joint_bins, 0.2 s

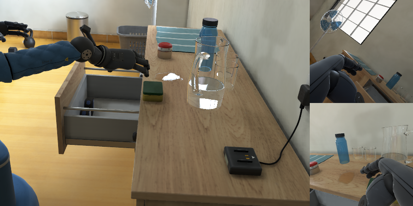R joints -21 36 27 109 51 -32 41, 448 -498 882, 58 43 -70, 72 -67 18, 96, tips 17 -13 122, 29 106 123, 6 107 125, -18 107 121. L joints -24 29 -28 117 15 12 71, 324 70 875, 31 -94 -13, -94 -29 -18, 96, tips 17 13 122, 29 -106 124, 6 -107 125, -18 -107 121. Torso joints 376. Camera -276 -1326 1311, 65 62 -45, 71 -70 6

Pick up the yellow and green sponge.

143 142 127 123 107 94 133 255 128 128 128 128 128 128 128 128 128 128 128 128 128 128 128 127 128 129 128 255 128 128 128 128 128 128 128 128 128 128 128 128 129
